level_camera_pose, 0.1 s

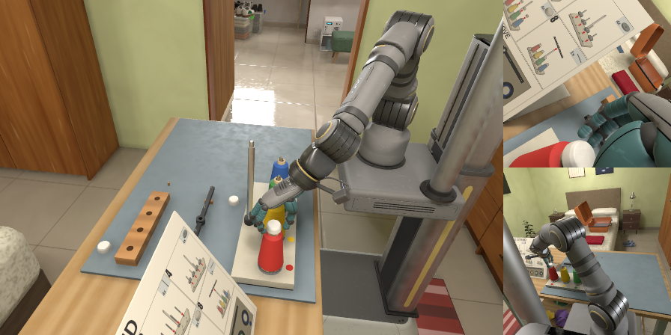R 59 498 477, 0 100 0, -99 0 -17, 36, tips 13 14 104, 18 63 105, 3 64 105. Base. Camera 662, 2 59 81, 100 -3 0
R515624369500600500401500483036t500500500i500500500m500500500 B500500500

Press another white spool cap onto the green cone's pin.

R515624369500600500401500483041t500497500i500503500m501503500
